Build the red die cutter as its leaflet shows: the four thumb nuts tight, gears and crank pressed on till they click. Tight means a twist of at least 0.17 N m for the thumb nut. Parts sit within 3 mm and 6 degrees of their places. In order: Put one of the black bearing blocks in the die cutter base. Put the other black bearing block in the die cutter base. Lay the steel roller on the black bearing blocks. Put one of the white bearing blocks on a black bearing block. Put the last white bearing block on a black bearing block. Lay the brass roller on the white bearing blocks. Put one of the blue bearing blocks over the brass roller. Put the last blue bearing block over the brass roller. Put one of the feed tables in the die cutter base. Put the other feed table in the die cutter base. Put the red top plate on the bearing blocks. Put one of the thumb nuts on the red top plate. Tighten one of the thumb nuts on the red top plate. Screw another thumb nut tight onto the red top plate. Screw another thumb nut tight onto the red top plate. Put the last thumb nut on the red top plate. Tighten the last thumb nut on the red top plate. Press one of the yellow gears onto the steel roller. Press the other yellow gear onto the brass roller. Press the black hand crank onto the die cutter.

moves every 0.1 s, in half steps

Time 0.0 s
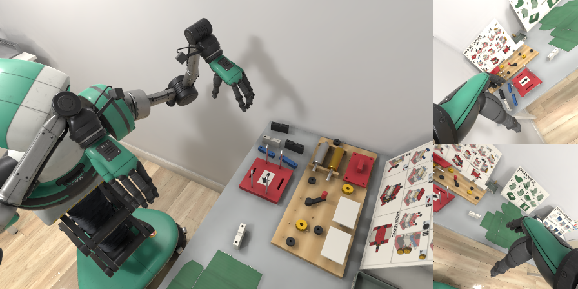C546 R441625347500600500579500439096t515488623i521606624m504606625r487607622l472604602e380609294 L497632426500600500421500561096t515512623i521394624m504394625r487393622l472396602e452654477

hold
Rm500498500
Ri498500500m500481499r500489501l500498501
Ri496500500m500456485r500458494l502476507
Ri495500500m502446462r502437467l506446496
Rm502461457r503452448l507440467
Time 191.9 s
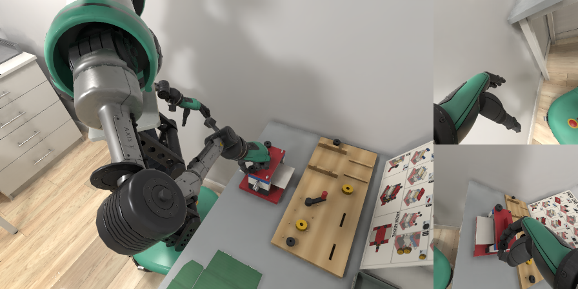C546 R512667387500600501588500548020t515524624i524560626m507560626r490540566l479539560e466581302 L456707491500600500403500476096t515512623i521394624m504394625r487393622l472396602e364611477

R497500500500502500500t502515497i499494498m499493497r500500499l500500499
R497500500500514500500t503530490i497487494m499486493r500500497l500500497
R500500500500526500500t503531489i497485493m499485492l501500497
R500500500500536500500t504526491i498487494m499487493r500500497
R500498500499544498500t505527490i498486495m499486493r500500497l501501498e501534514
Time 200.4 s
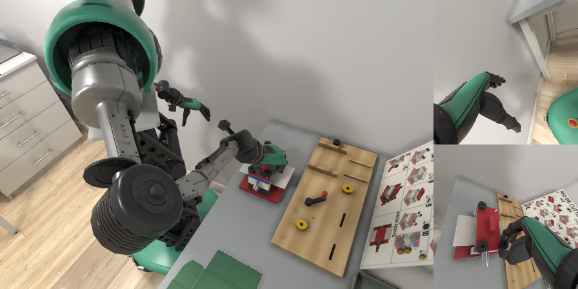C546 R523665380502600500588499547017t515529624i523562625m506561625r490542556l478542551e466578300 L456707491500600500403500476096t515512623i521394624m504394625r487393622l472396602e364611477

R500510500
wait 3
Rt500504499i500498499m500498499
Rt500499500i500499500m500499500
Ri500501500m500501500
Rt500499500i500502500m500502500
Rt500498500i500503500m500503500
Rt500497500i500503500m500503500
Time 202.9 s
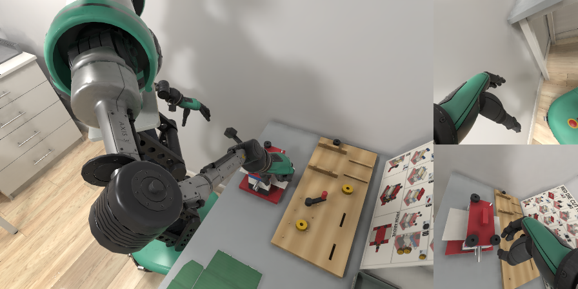C546 R527666375500600500588500547026t515526624i524568625m507567625r490540566l479540559e466575300 L456707491500600500403500476096t515512623i521394624m504394625r487393622l472396602e364611477

R484500564
R459500558
R450498527
R477498477t505505500
R514502438t501501500
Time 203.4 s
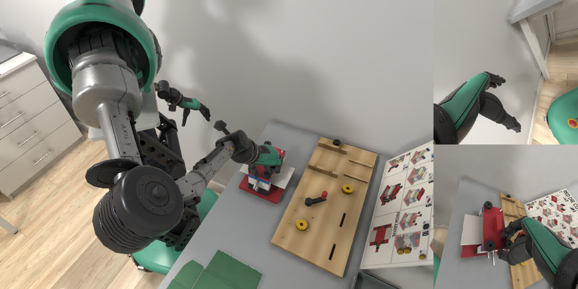C546 R520666381501600500588499548028t516526624i524568625m507571627r490540566l479540559e466579301 L456707491500600500403500476096t515512623i521394624m504394625r487393622l472396602e364611477

R540504438
R546502474t499500500
R523500523t499500500i499497500
R486498562i500499500
R459496558500500500500
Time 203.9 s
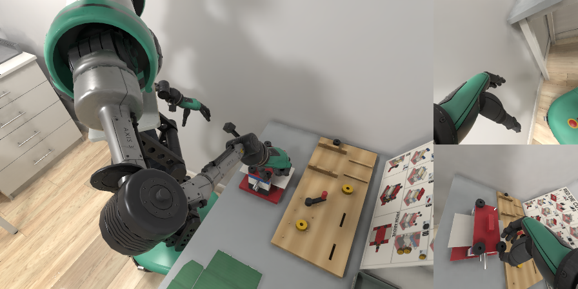C546 R524667382500600500588500547031t509521625i524567625m507567625r490540566l479540559e467580302 L456707491500600500403500476096t515512623i521394624m504394625r487393622l472396602e364611476

R453496527t506503500
R479500476
R518502435t501501500
R542502437
R544502475
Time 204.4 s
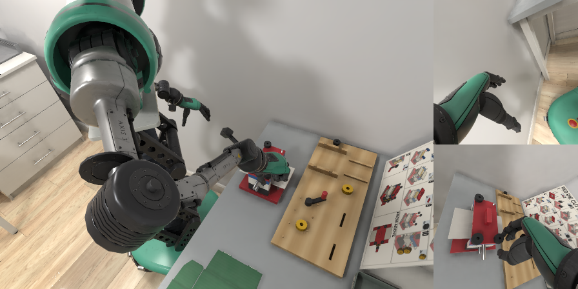C546 R525667374500600500588500547027t515526625i524568626m507568626r490540566l479540559e466574300 L456707491500600500403500476096t515512623i521394624m504394625r487393622l472396602e364611477

R521500524
R484500564
R460498559
R453498524
R479498473
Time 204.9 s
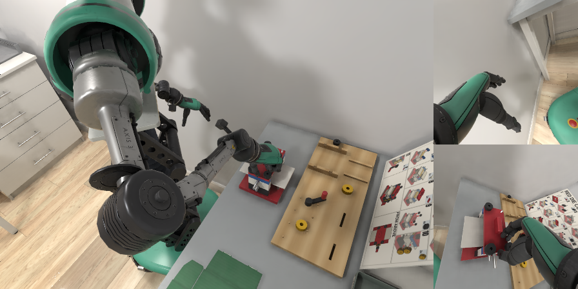C546 R519667383500600500588500547027t515525625i524567625m507568626r490540566l479540559e466582302 L456707491500600500403500476096t515512623i521394624m504394625r487393622l472396602e364611476

R516500436
R543502438
R546502474
R523500523
R485498565
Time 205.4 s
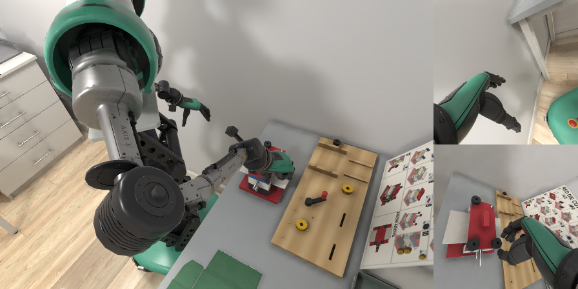C546 R526667378500600500588500547027t514526625i524567625m507567625r490540566l479540559e466578301 L456707491500600500403500476096t515512623i521394624m504394625r487393622l472396602e364611477

R459498561
R451498528
R479500476t504505499
R518500435t501501500
R540500438
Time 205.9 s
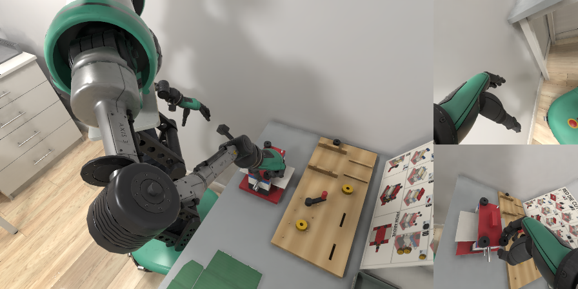C546 R522667376500600500588500548028t515526624i525571626m507569626r490540566l479540559e465577300 L456707491500600500403500476096t515512623i521394624m504394625r487393622l472396602e364611477

R544502475
R523500523
R484498564
R460496559
R453496527
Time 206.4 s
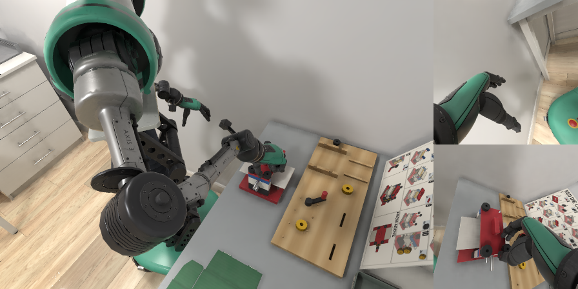C546 R522666384500600501588500548028t514524625i524567625m507567625r490540566l479540559e466583302 L456707491500600500403500476096t515512623i521394624m504394625r487393622l472396602e364611476

R479500476t503505499
R516502434t501501500
R542502437
R546502474
R523500525
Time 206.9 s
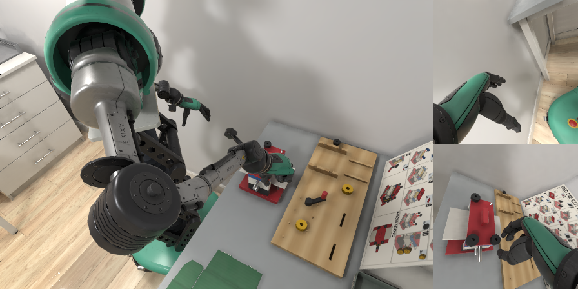C546 R527667375500600501588500547027t515526625i524568625m507567625r490540566l479540559e466576300 L456707491500600500403500476096t515512623i521394624m504394625r487393622l472396602e364611477

R484500566e509550518
R459500561
R453496527
R466498496t503505499
R484500490
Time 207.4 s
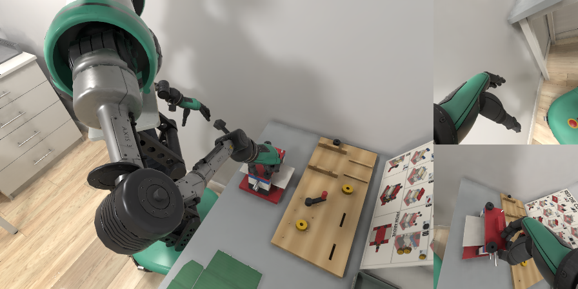C546 R519666383501600500588499547026t515526624i523568625m507568626r490540566l479540559e466581301 L456707491500600500403500476096t515512623i521394624m504394625r487393622l472396602e364611477

Rt500501500
Rt500499500
hold
hold
R502502493
R521502463
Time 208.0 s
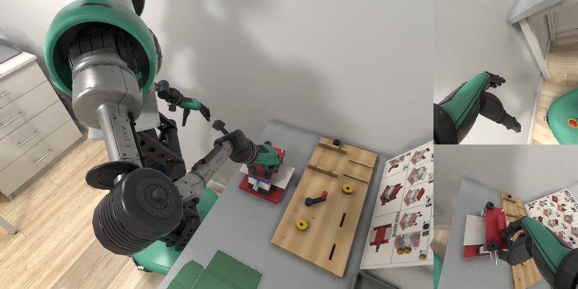C546 R518666383500600501588499548026t515526624i523567625m507568626r490540566l479540559e465580301 L456707491500600500403500476096t515512623i521394624m504394625r487393622l472396602e364611477

R542502437
R548502454
R539500497
R505498545
R469498568
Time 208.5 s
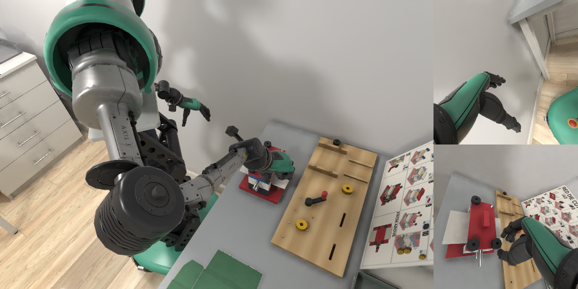C546 R526667378500600500588500547027t514525624i524567625m507567625r490540566l479540559e466579301 L456707491500600500403500476096t515512623i521394624m504394625r487393622l472396602e364611477

R455498543t501501500
R461496503t506506500
R497500454t501502500
R532502431
R547502453
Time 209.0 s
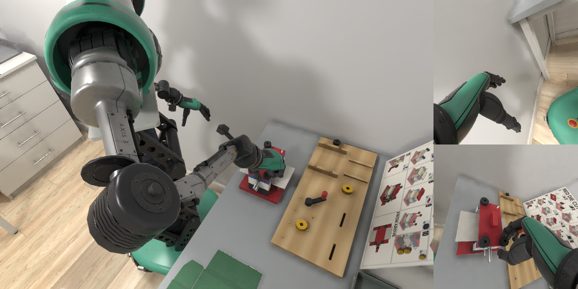C546 R522667377500600501588500548028t515526624i525571626m507569626r490540566l479540559e465575300 L456707491500600500403500476096t515512623i521394624m504394625r487393622l472396602e364611477

R539500497
R503498546
R471498566
R455498543
R460498504t507506500
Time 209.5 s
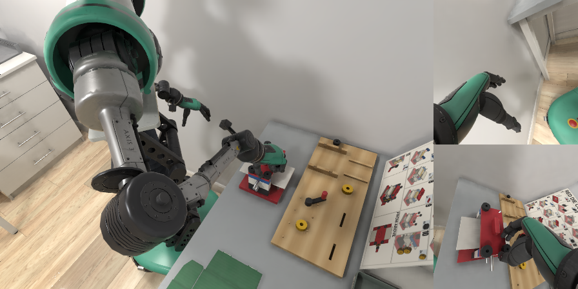C546 R522667384500600500588500547029t513524625i524567625m507567625r490540566l479540559e466583302 L456707491500600500403500476096t515512623i521394624m504394625r487393622l472396602e364611476

R496500452
R529500431t501501500
R544502452
R540502496t499499500
R506498546
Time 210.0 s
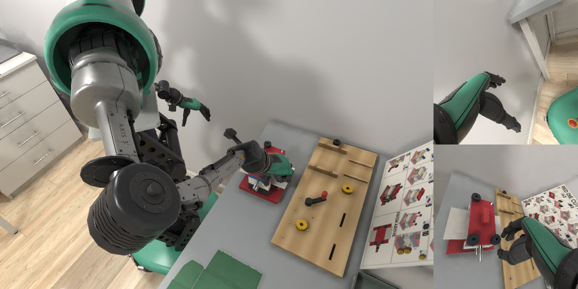C546 R527667375500600501588500548026t515526625i524568625m507567625r490540566l479540559e466577300 L456707491500600500403500476096t515512623i521394624m504394625r487393622l472396602e364611477

R469498570
R454498544
R461498503t507506500
R497500454t502503500
R532502434t501501500
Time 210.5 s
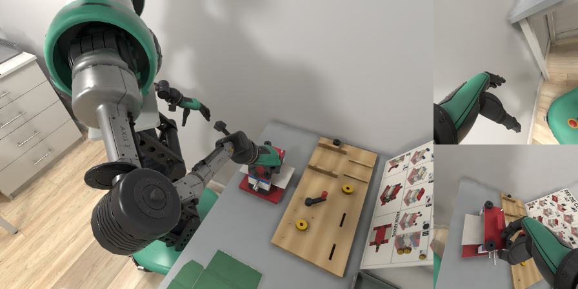C546 R520667381500600501588499548028t515526625i524567625m507572627r490540566l479540559e465579300 L456707491500600500403500476096t515512623i521394624m504394625r487393622l472396602e364611477

R547504453
R540502496
R505498545
R469498568
R454498544t501500500
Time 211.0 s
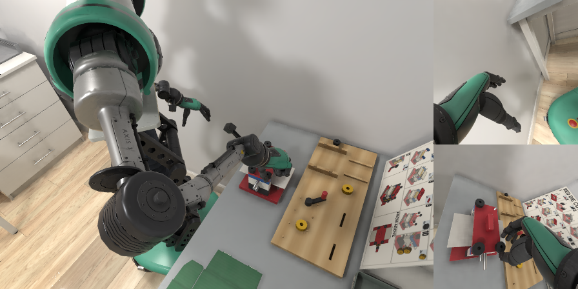C546 R524667381500600500588500547031t509521625i524567625m507567625r490540566l479540559e466583302 L456707491500600500403500476096t515512623i521394624m504394625r487393622l472396602e364611477

R458498505t507506499
R495500455
R532500431t501501500
R547502453
R540500496
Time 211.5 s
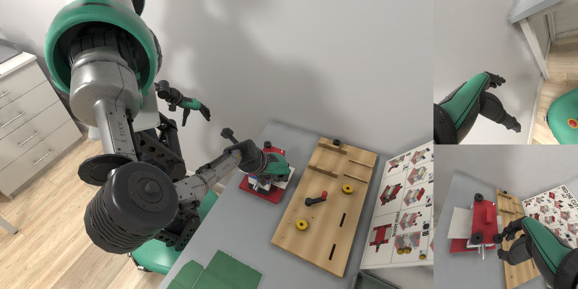C546 R525667374500600500588500548026t515526624i524568626m507568626r490540566l479540559e465576300 L456707491500600500403500476096t515512623i521394624m504394625r487393622l472396602e364611477

R503500546
R469500568
R454498544
R457498506t510504500
R495500455
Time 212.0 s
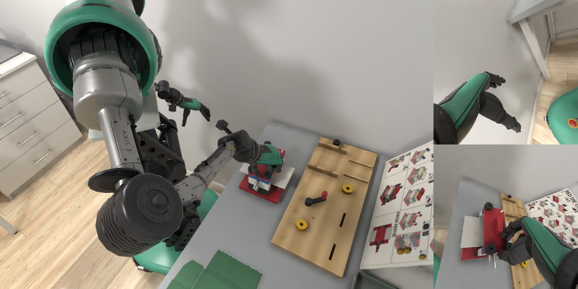C546 R520667383500600500588500548027t515526625i524567625m507567625r490540566l479540559e464582301 L456707491500600500403500476096t515512623i521394624m504394625r487393622l472396602e364611476

R531500432
R547502453
R539502495t499500500
R503500546
R468498569e505550519
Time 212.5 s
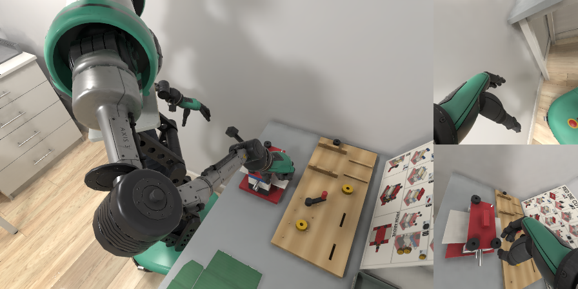C546 R526667378500600500588500547027t513525624i524567625m507567625r490540566l479540559e465581301 L456707491500600500403500476096t515512623i521394624m504394625r487393622l472396602e364611476

R455496546
R462496504t506504500
R497500454
R532502431t501500500
R548504452
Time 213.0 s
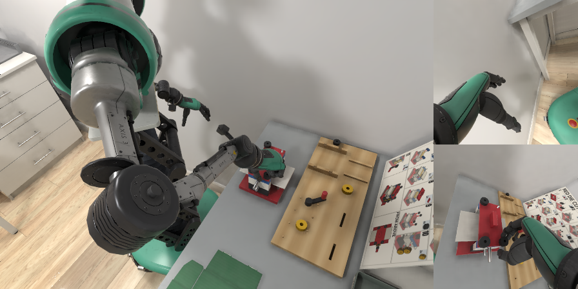C546 R522667377500600501588499548029t516526624i525571626m507569626r490540566l479540559e465576300 L456707491500600500403500476096t515512623i521394624m504394625r487393622l472396602e364611477

R541502493
R512498531
R486496544
R475498527
R478498507t505503500
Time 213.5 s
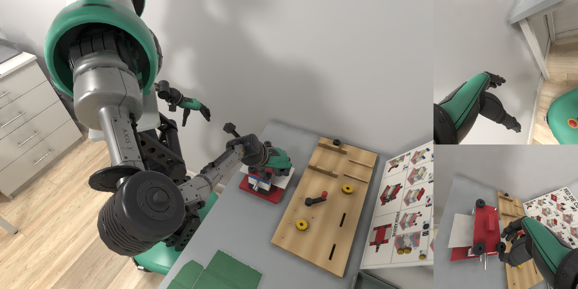C546 R525667380500600500588500547030t510522625i524567625m507567625r490540566l479540559e465581301 L456707491500600500403500476096t515512623i521394624m504394625r487393622l472396602e364611477

R489498499t506505500
R496500498
Rt502503500
hold
Rt501502499
hold
Rt499501500i500495500m500495500
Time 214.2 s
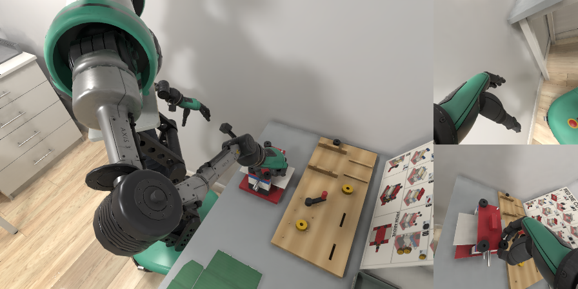C546 R523667380500600500588500547025t517527624i524567625m507567625r490540566l479540559e465580301 L456707491500600500403500476096t515512623i521394624m504394625r487393622l472396602e364611477

R502500499501500502500t499499500
Ri500495500m500494500
R502500499500500500500i500495500m500494500
R500500500499500498500t499500500i500495500m500494500
Ri500494500m500499499
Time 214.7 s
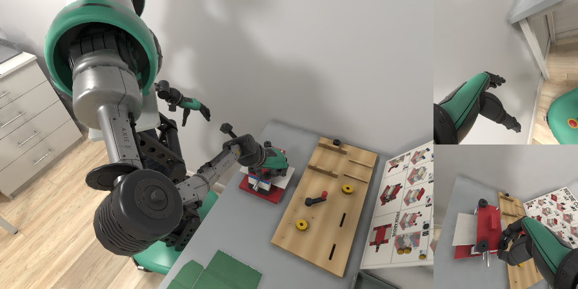C546 R523667380500600501588500548019t516525624i524560626m507560626r490540566l479540559e465580301 L456707491500600500403500476096t515512623i521394624m504394625r487393622l472396602e364611477

Rt499501500i500498500m500498499
Rt501517496i498493497m499491496r500500499l500500499
Rt502529490i497487494m499485493r500500497l500500497
Rt503530489i497486494m499484492
R500498500500508500500t502529489i497485494m499483492r500500497l501500498
R500498500500520500500m498483492r500500497l501501498
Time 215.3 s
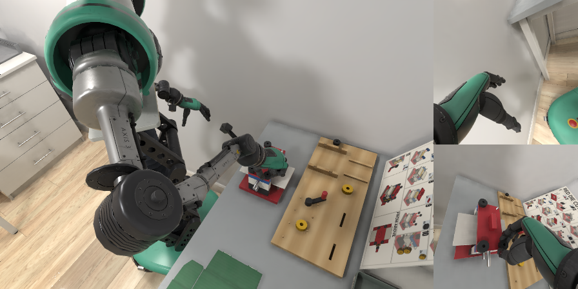C546 R523667380500600500589500545015t516528624i523558625m508559626r490540563l479540556e465581301 L456707491500600500403500476096t515512623i521394624m504394625r487393622l472396602e364611477

R500498500500532500500l501501498
R499500498500540500500t503529489r500500497l500500498
R500500497500544500500t505531488m497481491l500500498
R500500497498544501500t507534485i497484493m497479489r500501497l500500498
R500500497498534501500t508538483i497482492m500478488l500501498
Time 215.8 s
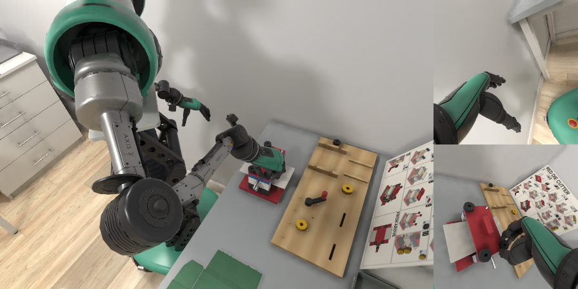C546 R523667380500600500599500511013t512529624i523557625m503557625r490540558l479540553e463590304 L456707491500600500403500476096t515512623i521394624m504394625r487393622l472396602e364611477

R500498497500516500500t509539482i496480491
Rt509539481r500501499l500501499
Rt509539481i492483492m498479488
hold
Ri493482491r499501499
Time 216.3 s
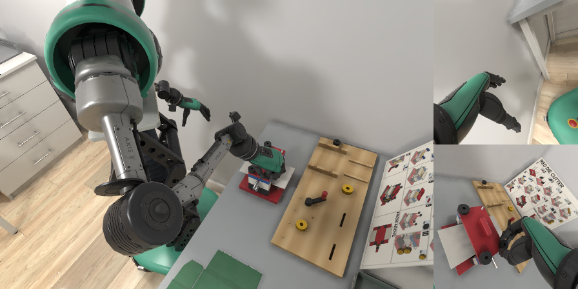C546 R523667380500600501600500504014t513529624i521558626m505558626r490541557l478542551e463591305 L456707491500600500403500476096t515512623i521394624m504394625r487393622l472396602e364611476

R500500497498504501500
R499498498500516500500t510539481i497479490r500502499
R501498502500530500500
R501500502500538500500
R501498502500540500500
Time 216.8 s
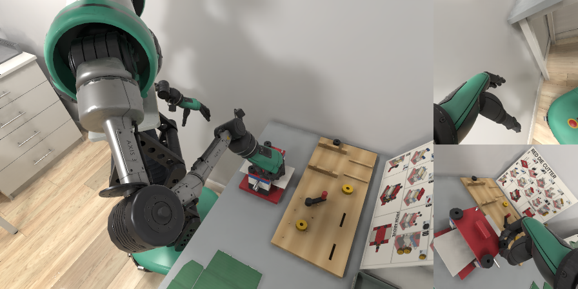C546 R523667380500600501599500485012t513530624i526556625m505558625r490543556l478542551e462597308 L456707491500600500403500476096t515512623i521394624m504394625r487393622l472396602e364611477

R500498500500538500500e501538527
R500500500500534500500
R500500500498520501500
Rt514538481i493480490m500478488
hold
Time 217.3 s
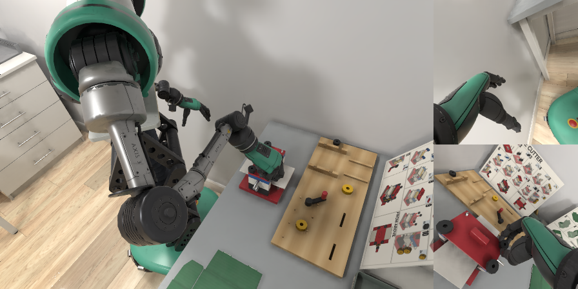C546 R523667380500600500593500464012t510530623i526555625m505559626r490543556l478542551e462604313 L456707491500600500403500476096t515512623i521394624m504394625r487393622l472396602e364611476

R500498500500502500500
Rt515538481i493480490
R500498500500504500500
R499498498500514500500
R499500498500526500500t516539480
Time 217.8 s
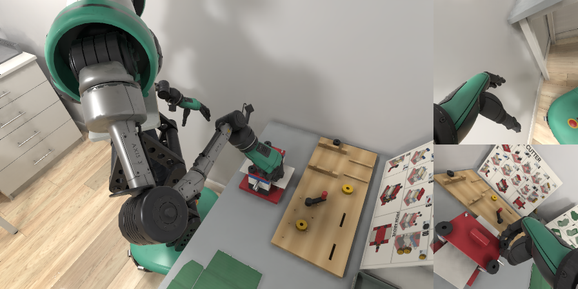C546 R523667380500600500592500460012t512530623i524556625m504558626r490543556l478542551e462605314 L456707491500600500403500476096t515512623i521394624m504394625r487393622l472396602e364611477

R499500498500530500500
R499498498500528500500
R499500498498518501500i495478488
R499500498498508501500
hold
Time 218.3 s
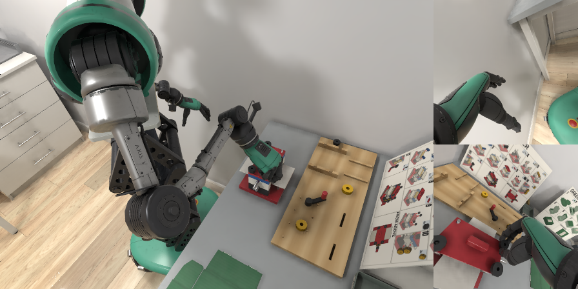C546 R523667380500600500583500444013t512530624i524557625m504558626r490543556l478542551e461610318 L456707491500600500403500476096t515512623i521394624m504394625r487393622l472396602e364611477

hold
Rt509521493i498488495m501488494
Rt499500500i500499500m500499500
Rt500499500i500501500m500501500
Rt500499500i499502500m499501500
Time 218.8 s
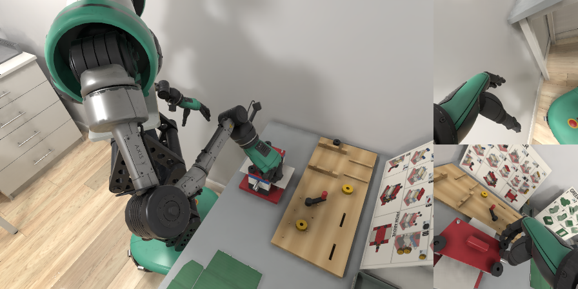C546 R523667380500600500582500443017t511527624i525559625m504560626r490543556l478542551e461610318 L456707491500600500403500476096t515512623i521394624m504394625r487393622l472396602e364611477

R499500498t501499500i499502500m500502500
Rt501498500i499502500m500502500
Rt502493500i500509500m500509499r500498504l500498502
Rt503493500i500513499m501510499r500499503l501498503
Rt502497500i499510499r500498506l501498506
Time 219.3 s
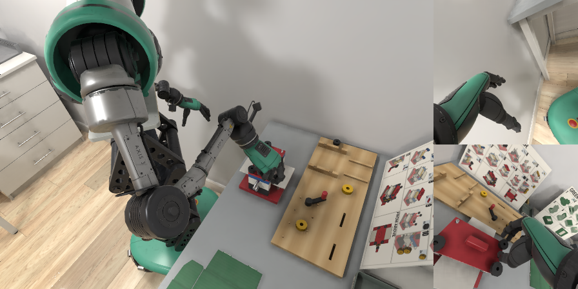C546 R523667379500600500582500443034t514521624i524571625m505570625r490542559l479540554e461611318 L456707491500600500403500476096t515512623i521394624m504394625r487393622l472396602e364611477

Ri499503500m502503500r500500504
R501498502500486500500t501501500r500500504
R501498502500464500500r500500502l500500502
R500500500500440500500r500500502l500500502e507436448
R500500500503424500500
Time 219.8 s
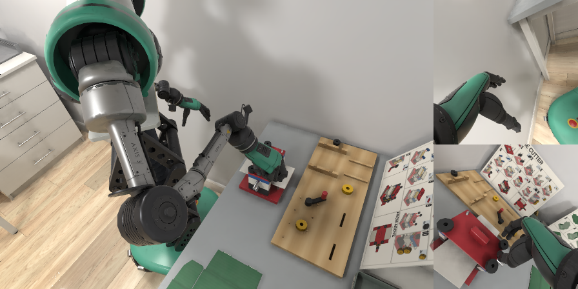C546 R523667380500600499594500466035t515522624i523572625m506571625r490541564l479539559e462604312 L456707491500600500403500476096t515512623i521394624m504394625r487393622l472396602e364611477

R500498500503416500500r500499501
R498500501500414500500r500499501
R498498501500418500500
R501498502503430500500
R503498500503452500500r500500501
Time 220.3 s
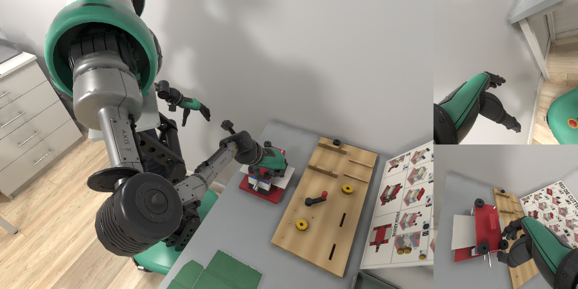C546 R523667380500600499591500542035t515522624i523572625m506571625r490540565l479539559e465583302 L456707491500600500403500476096t515512623i521394624m504394625r487393622l472396602e364611477

R502498499503478500500
hold
hold
R500500500500500500500
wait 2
Rt500504500i501496500m500495500
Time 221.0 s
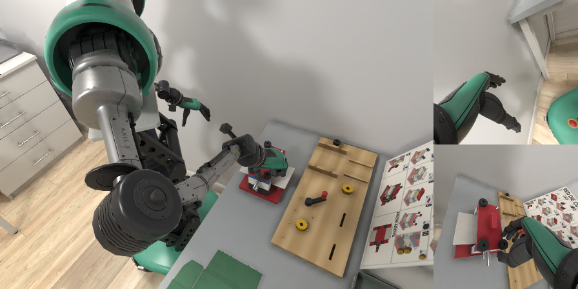C546 R523667380500600500588500547034t515522624i523571625m506571625r490540566l479539559e465580301 L456707491500600500403500476096t515512623i521394624m504394625r487393622l472396602e364611477

R501500502501500502500
Ri500495500m500495500
R500500500499500498500t500503501i500495500m500495500
Ri500495500m500495500
Rt500504500i500495500m500495500
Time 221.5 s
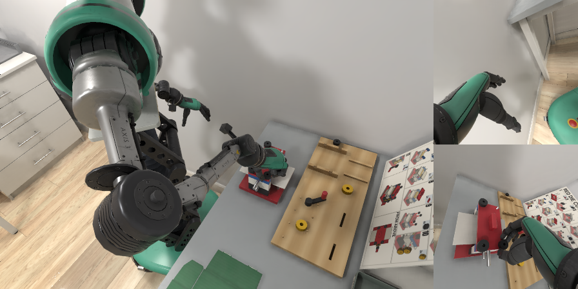C546 R523667380500600500588500547021t515526625i524563625m506562625r490540566l479539559e465581301 L456707491500600500403500476096t515512623i521394624m504394625r487393622l472396602e364611477

Rt500501500i500495500m500495500
Ri500495500m500499500
hold
R500500500500502500500t501517495i498494497m499492496r500500499l500500499
R500500500500514500500t503532488i497488495m499485493r500500497l500500497
R500498500500526500500t503531488i497487495l501500497
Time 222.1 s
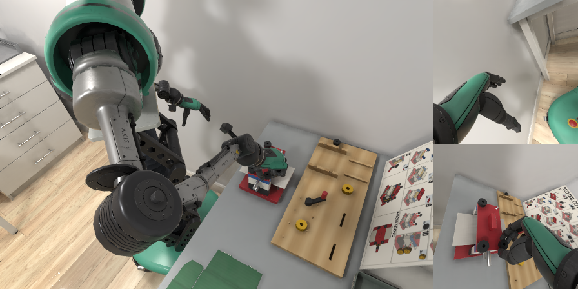C546 R523667380500600500590500543016t515529624i523559625m506560625r490540565l479539558e465581301 L456707491500600500403500476096t515512623i521394624m504394625r487393622l472396602e364611477

R500498500500536500500i498487495m500486494r500500497
R503498500500542500500t505531488i497485494m499485493r500500497l501501498
R502498499500544500500t506532487i497485494m499484492l500500498
R502498499500540500500t509534485i497485494m499482491r500500497l500500498
R503498498498526501500t511538483i497483493m500481490l500500498
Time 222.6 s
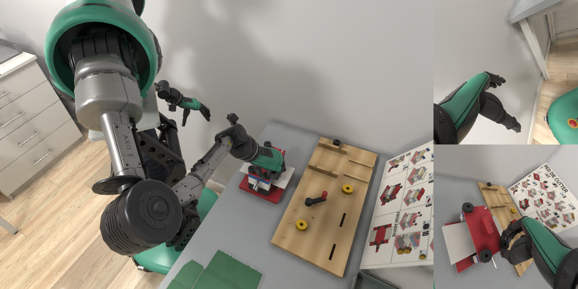C546 R523667380500600501600500509013t509530624i524557625m506560625r491540561l479539555e463590304 L456707491500600500403500476096t515512623i521394624m504394625r487393622l472396602e364611477

R502498496t513540481i496483492m499479489r500500497l500501498
R500498497499502498500t514540480l500501498
Rt515540480i496483492r499501498
hold
Rt511531488i499485494m498485492r500501499l500501499
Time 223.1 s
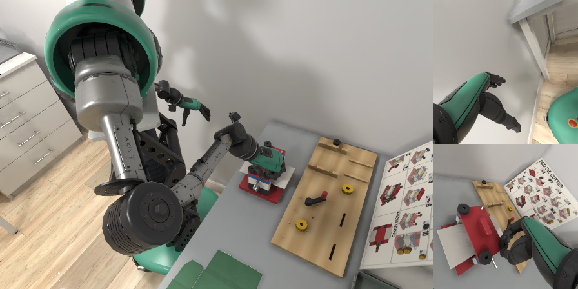C546 R523667380501600500600499504014t510530624i522559625m508560625r490541557l479541552e462592305 L456707491500600500403500476096t515512623i521394624m504394625r487393622l472396602e364611477

Rt503511497i499495498m499494498r501500500l500501500
Rt499499500i499500500m499500500r501499501l500500501
Rt500499500i499501500m500501500r500499501l500499501
Rt500499500i499502500m500502500
Rt500499500i499502500
Rt501496500i499506500m500506500r500500501l501500501
Rt504493500i501511500m499509500r500500503l501498502
